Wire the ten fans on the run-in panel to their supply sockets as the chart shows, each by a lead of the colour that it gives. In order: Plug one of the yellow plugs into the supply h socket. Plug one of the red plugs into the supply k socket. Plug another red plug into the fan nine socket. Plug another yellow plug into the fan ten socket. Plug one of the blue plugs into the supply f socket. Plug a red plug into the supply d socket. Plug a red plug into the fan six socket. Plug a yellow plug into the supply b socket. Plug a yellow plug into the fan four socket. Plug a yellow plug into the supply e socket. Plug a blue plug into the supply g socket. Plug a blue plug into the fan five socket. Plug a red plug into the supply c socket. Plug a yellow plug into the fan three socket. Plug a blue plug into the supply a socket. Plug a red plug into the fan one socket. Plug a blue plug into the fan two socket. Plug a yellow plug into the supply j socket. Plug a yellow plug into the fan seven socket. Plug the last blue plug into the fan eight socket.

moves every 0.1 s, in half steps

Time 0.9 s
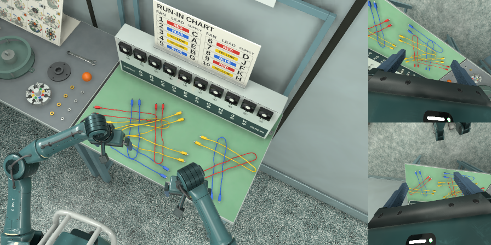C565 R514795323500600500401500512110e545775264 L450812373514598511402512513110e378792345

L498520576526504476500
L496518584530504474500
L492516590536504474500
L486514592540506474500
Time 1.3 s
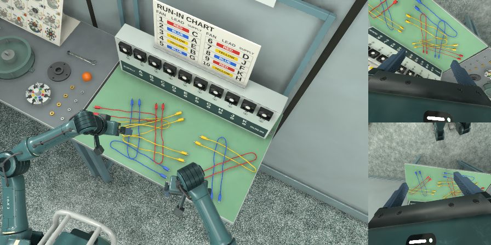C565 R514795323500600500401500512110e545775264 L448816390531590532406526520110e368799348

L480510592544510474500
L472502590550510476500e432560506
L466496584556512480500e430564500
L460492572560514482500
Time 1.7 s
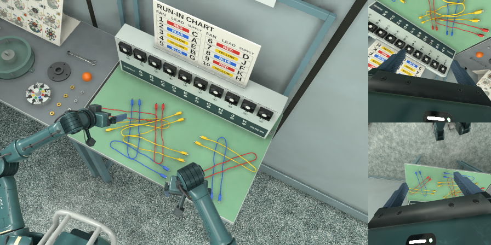C565 R514795323500600500401500512110e545775264 L443817409549566557413531538110e354811349

L456486560564514486500
L452482540568516490500
L448476520574518498500
L432468508582516510500
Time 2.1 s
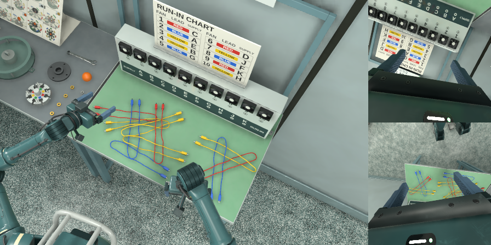C565 R514795323500600500401500512110e545775264 L434815418559534573420516558110e337824344

L410456504588508526500
L394450500590498538500
L394454488588494548500e430510436
L406466472584494556500e430502428
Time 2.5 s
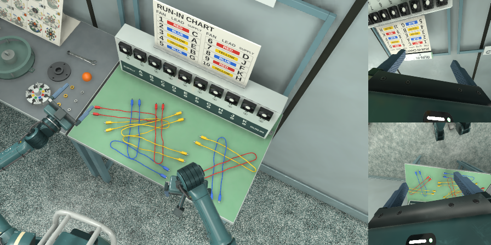C565 R514795323500600500401500512110e545776264 L411805418559493580428452549110e320830331

L418478458580496562500
L430496448576496566500
L440512440570498570500
L450528436564500574500
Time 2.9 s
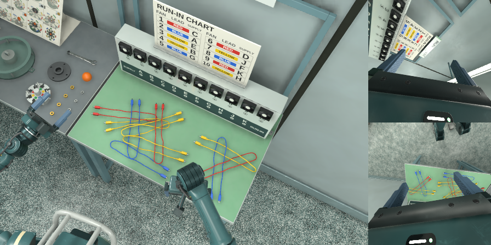C565 R514795323500600500401500512110e545775264 L397803408564480574458410511110e308831315

L456542436560500576500
L460556436554502576500
L462566440546504574500
L458574444540504574500
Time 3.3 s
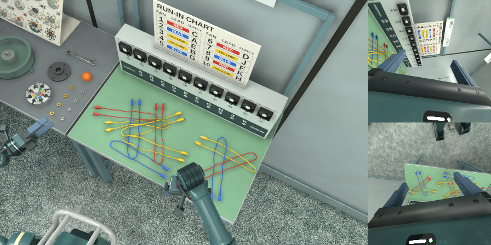C565 R514795323500600500401500512110e545775264 L386815393575492566519408466110e301830297

L448578454534502574500
Re500500502 L430576466530498574500e490496428
L416574474528498574500e494490430
L410572478522498572500e498486436
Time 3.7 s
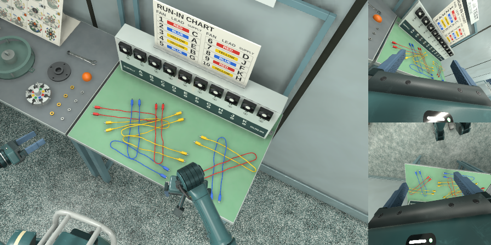C565 R514795323500600500401500512110e545775264 L372831384572518567563442448110e299829281

L410562480516498566500
L414556478510498558500
L420550476506500552500
L430542478504500544500
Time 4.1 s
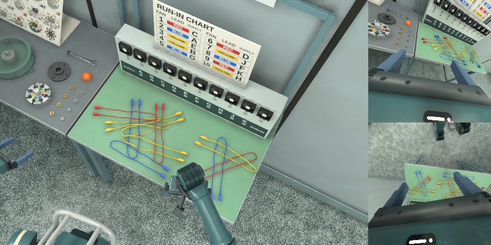C565 R514795323500600500401500512110e545775264 L356842380560538570580476445110e299826269

L440532482502500536500
L454524484500500528500
L468516488500500520500
L482508494500500510500
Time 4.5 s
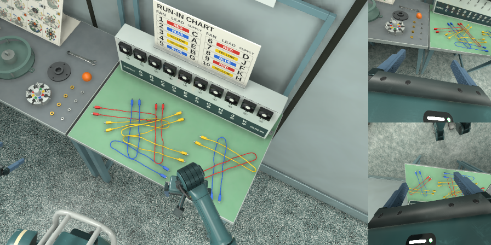C565 R514795323500600500401500512110e545775264 L343849376548552571583499445110e300824264

L492504498498500504500
hold
hold
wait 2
R506502500502504502500
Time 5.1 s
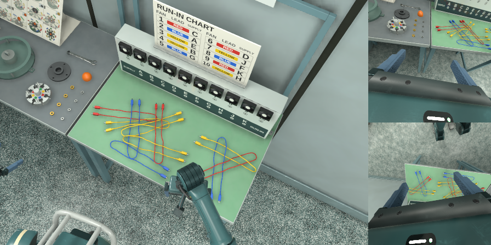C565 R514795323500600500401500512110e545775264 L342849376547553570583500445110e300824264

R514506502502512504500
R524510502504520508500
R534514504506528512500e520522478
R542520504508536516500e524530474
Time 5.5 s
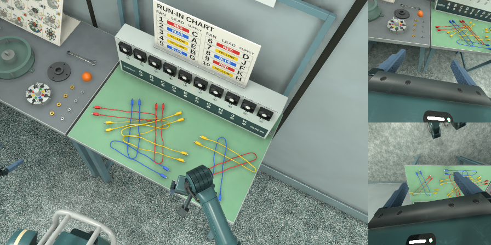C565 R519797324495600504404494526110e548779262 L342849376547553570583500445110e300824264

R548526504508544518500e530540472
R552534508506550522500e534550474
R554542512504554528500e538560474
R556554516502558532500e540570476
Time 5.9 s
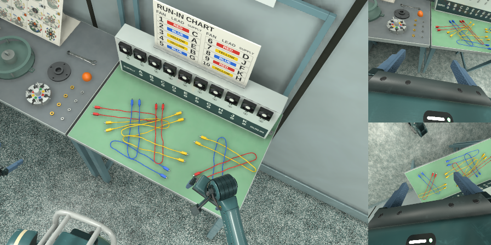C565 R530804325481597512421477557110e556790256 L342849376547553570583500445110e300824264

R550564520500560536500e540580482
R540574526496560538500e538588490
R528582534492558542500e534594500
R512588544486556544500e530598512
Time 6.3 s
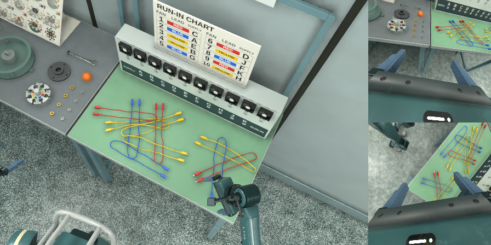C565 R538820331461589523463462585110e564808253 L342849376547553570583500445110e300824264

R492592554482552546500e524598524
R470592560478544546500e520598538 L500500500
R444588564474536546500e512600552
R418582564470526546500e502592562 Le502502498
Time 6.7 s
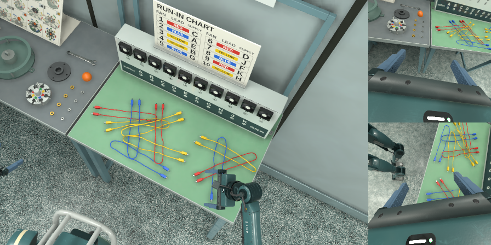C565 R532840343440576525506472596110e568830262 L342849375547553570583500445110e300824264

R400576562470516546500e494582570
R392566562472508544500e488570574
R396556566476502534500e480560584
R402544572484498520500e472552592
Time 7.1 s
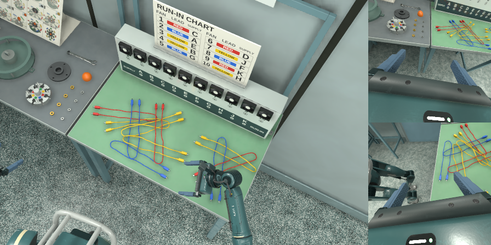C565 R512853355422561517518495598110e565846278 L342849375547553570583500445110e300825264

R404534574492496510500e464540598
R404528570494494502500e458526598
R404520564496494496500e454512596
R402516556498494494500e452504588
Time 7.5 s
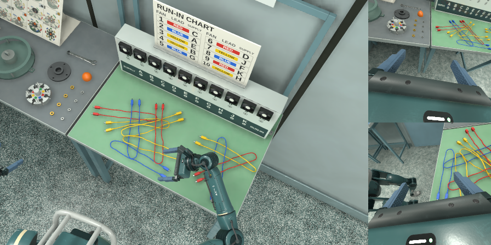C565 R488861372419557508513504599110e556853300 L342849376547553570583500445110e300825264

R404512548500492490500e452492580
R412510540502492488500e452484574
R420508534502494488500e456482562
R428506526502494488500e458480554
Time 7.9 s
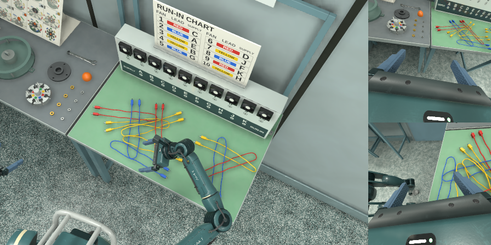C565 R468863380423564503507504600110e545850316 L342849375547553570583500445110e300825264

R438504520504496488500e462482544
R448502516504496490500e468482534
R460502512504498492500
R472502508502498494500
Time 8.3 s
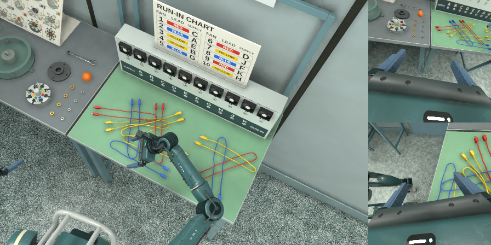C565 R456864384428569502504501600110e538846324 L342849376547553570583500445110e300825264

R484502504502498496500
hold
hold
hold
B501499499
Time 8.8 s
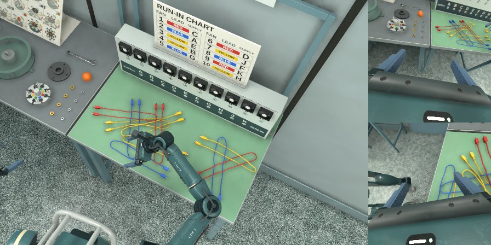C565 R454864384429571502503500600110e536846325 L342849375547553570583500445110e300825264

B506495494
B514489486
B523482478
B530476471
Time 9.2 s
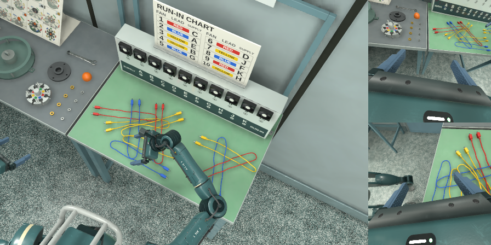C565 R464864388430571505507500600110e544846326 L351849383550553569581500442110e305825274

B536471465
B540467460
B543465457
B544464455
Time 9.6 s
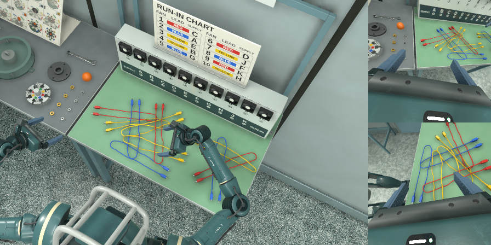C565 R494864399430571513518500598110e567846327 L382849407557553562574500432110e324825303

B545463455
B543464457
B540467461
B535472465
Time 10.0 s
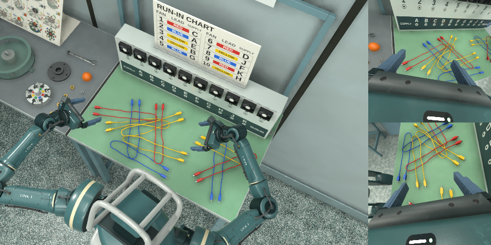C565 R530864406432571522531500595110e592846326 L420849429565553554564500424110e348825333

B529477470
B522482478
B515488486
B507495494
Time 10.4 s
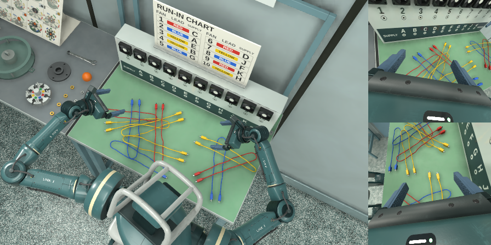C565 R550864408434570526537500593110e606846323 L442849438568553550559500419110e363825348

hold
hold
hold
hold
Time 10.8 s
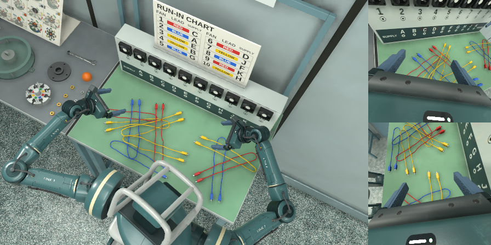C565 R550864408434571526537500593110e606846323 L441849438569553550559500419110e363825348

hold
hold
R504520508500500500460
R508544514500500500460
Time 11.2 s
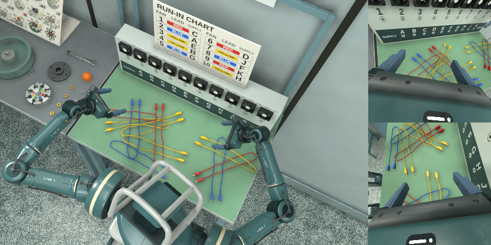C565 R550867409434571526538500593103e606847324 L442849438569553550559500419110e363825348

R512570516500500500460
R516582514500500500460
R512578514500500500460
R506562512500500500460
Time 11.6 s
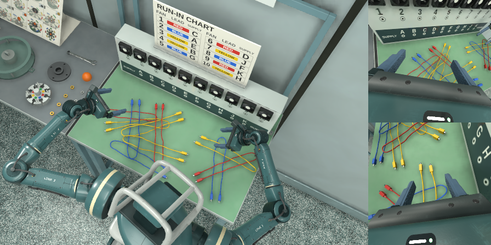C565 R553883412434570526537500593067e604853324 L442849438569553550559500419110e363825348

R500534506500502500460
R500512502500502500462
hold
hold
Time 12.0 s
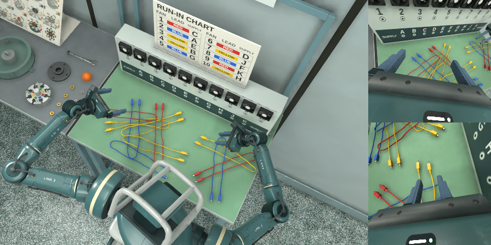C565 R553886412434570527538501592031e603855324 L442849438569553550559500419110e363825348

hold
R476514508500498498500
R452530518
R444538524
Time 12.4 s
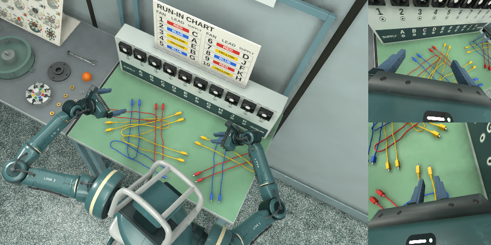C565 R546890415434571526537500593024e600856327 L442849438569553550559500419110e363825348

R450540524
R460538518
R472532512
R484524506
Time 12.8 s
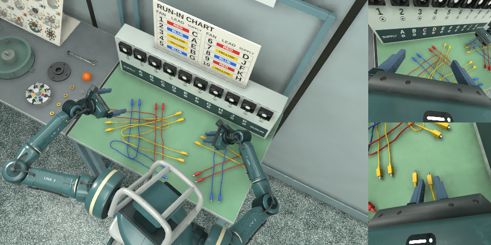C565 R539897418435571526537500593024e595860331 L442849438569553550559500419110e363825348

R492516502500500500476
hold
hold
R500500500
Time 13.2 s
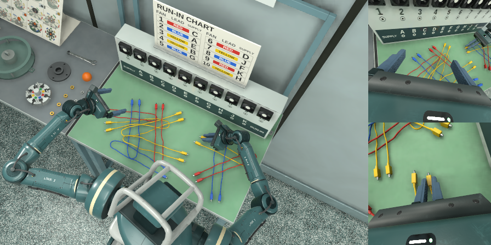C565 R538899419435571526537500593011e594861332 L442849438569553550559500419110e363825348

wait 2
R500498500
R500486500
R504472502500502500500
R506464506500518498500
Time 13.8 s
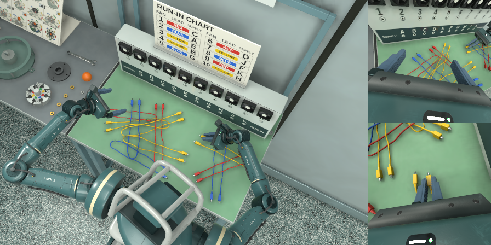C565 R538897419435571526537500593011e595860332 L442849438569553550559500419110e363825348

R508464510498536494500
R510470510494546490500
R512478512492550490500
R512486514492552490500
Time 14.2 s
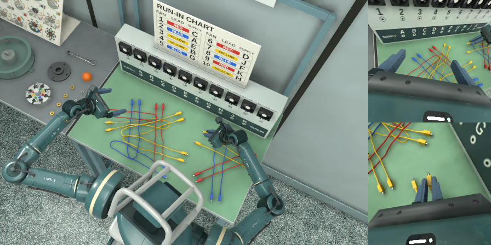C565 R540890421450576542564500577011e599854330 L442849438569553550559500419110e363825348

R512488514490550492500
R508490512492542494500
R506492510494532496500
R504496506498518498500
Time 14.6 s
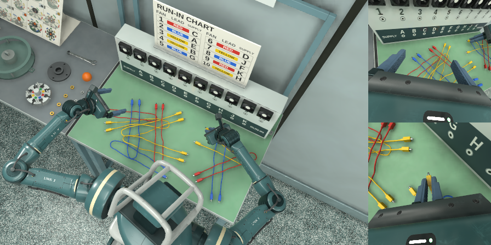C565 R543888424469581550585500553011e599850332 L442849438569553550559500419110e363825348

R502498504500506500500
hold
hold
hold
hold
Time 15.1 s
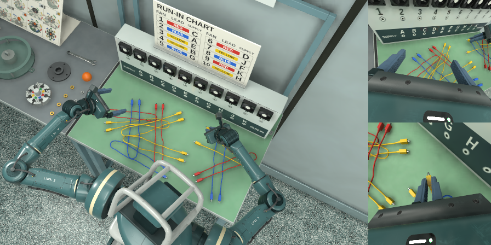C565 R543887424470581551586500551011e599850332 L442849438569553550559500419110e363825348

R502500502498510500500
R504498504496522500500
R508496512498536500500
R512496518500548500500
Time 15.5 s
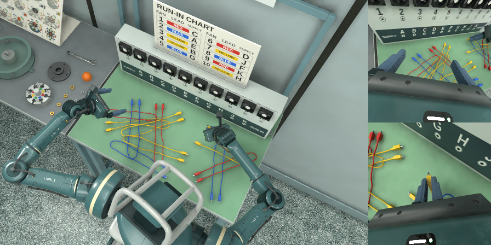C565 R544887426480581555595501533011e598849333 L442849438569553550559500419110e363825348

R514496522504552500500
R514496522508552500500
R516496522512552500500
R516498520514552500500
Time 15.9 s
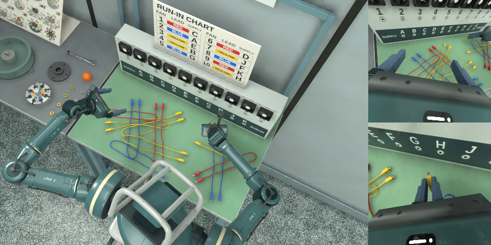C565 R547886431503577563600500495011e594850337 L442849438569553550559500419110e363825348

R516500520514552498500
R516502520512550496500
R518506526510544496500
R522510530508536498500
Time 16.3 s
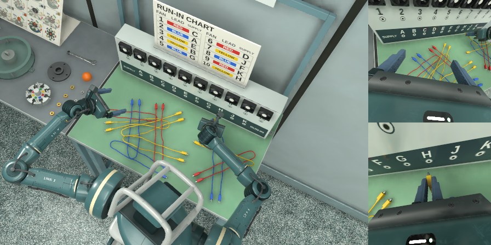C565 R551887436527572564592500461011e586852343 L442849438569553550559500419110e363825348

R520510530504522498500
R514508524
R506504514
hold
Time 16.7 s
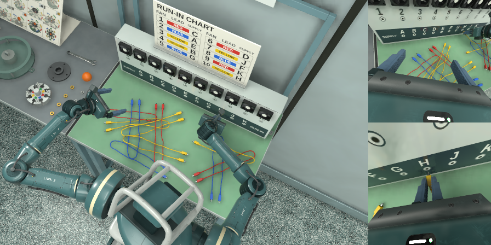C565 R554889440532571563589500455011e582852346 L442849438569553550559500419110e363825348

hold
hold
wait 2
R502496504500500502500
R502494510500502502500
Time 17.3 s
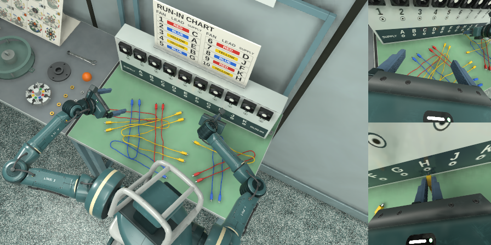C565 R554888441531571563589501455011e582852346 L442849438569553550559500419110e363825348

R504496514
R506498516
R508498516
R508498516
